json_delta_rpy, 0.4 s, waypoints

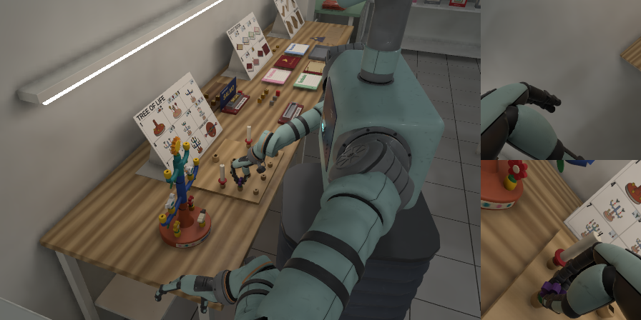R 292 -323 62, 0 0 -100, 97 -25 0, 9, tips 13 27 105, 18 48 106, 3 49 106. L 348 262 206, 42 0 -91, -91 0 -42, 81, tips 13 10 103, 18 -89 104, 3 -90 105. Base. Camera 178 705 925, 9 -80 -60, -99 -11 0

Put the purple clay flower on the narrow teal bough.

{"right": {"position": {"x": -0.7, "y": 0.6, "z": 6.2}, "grip": 0.00, "thumb": {"thumb_x": 1.0, "thumb_y": 16.6, "thumb_z": -5.9}, "index": {"index_x": -0.8, "index_y": -11.8, "index_z": -5.0}, "middle": {"middle_x": 1.0, "middle_y": -3.4, "middle_z": -2.6}}, "left": {"position": {"x": -0.4, "y": 0.0, "z": 0.2}}, "base": {"forward": 0.1, "left": -0.1, "turn_left": 0.0}}
